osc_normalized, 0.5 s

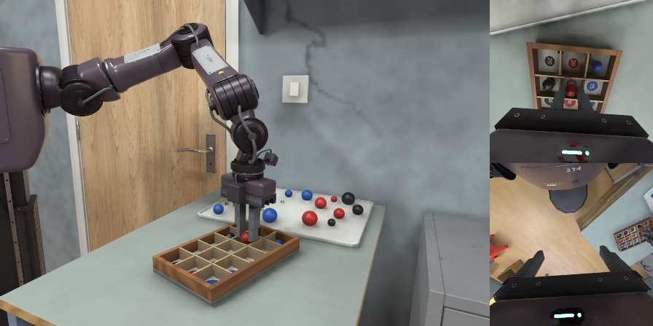R 307 16 470, 0 0 -100, 0 100 0, 110. L 423 515 47, 0 0 -100, 92 38 -1, 23. Base. Camera 1013 221 336, -88 43 -21, 44 90 1

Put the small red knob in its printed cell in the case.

[0.000, 0.000, 0.000, 0.000, 0.000, 0.000, -1.00, -0.002, -0.003, -0.042, 0.000, 0.000, 0.000, 1.00, 0.000, 0.000, 0.000]
